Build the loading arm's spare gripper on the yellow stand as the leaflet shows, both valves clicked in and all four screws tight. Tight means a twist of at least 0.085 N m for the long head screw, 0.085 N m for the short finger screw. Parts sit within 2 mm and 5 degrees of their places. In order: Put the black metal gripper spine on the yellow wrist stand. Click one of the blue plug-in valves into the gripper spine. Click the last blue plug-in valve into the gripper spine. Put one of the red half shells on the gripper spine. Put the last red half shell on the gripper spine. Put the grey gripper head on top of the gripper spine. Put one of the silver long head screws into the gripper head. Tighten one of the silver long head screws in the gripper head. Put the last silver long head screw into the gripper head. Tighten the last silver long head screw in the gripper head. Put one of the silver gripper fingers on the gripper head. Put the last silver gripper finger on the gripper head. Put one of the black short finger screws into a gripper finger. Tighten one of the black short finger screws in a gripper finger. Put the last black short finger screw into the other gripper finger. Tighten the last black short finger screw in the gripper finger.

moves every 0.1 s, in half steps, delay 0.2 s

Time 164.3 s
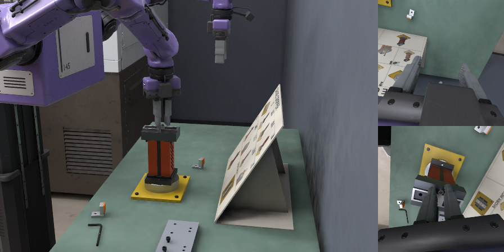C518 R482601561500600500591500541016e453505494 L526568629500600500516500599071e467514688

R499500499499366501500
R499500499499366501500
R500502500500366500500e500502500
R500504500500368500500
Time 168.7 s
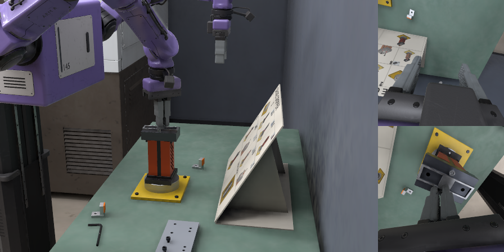C518 R482601561500600500410500456013e451498500 L526568629500600500516500599071e467514688

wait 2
R497498506500520500497
R498496511500540500500
R498494517500556500500
R501496517500556500500
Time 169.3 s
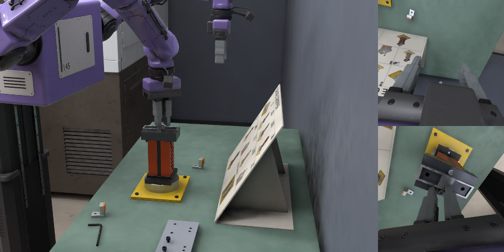C518 R482601561500600500409500459015e451498500 L526568629500600500516500599071e467514688

R501498511500540500500
hold
R500506500
R500510500
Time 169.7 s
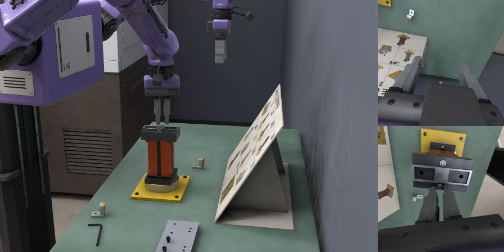C518 R482600564500600500401500489013e451497503 L526568629500600500516500599071e467514688

hold
R500504500500500500487
hold
hold
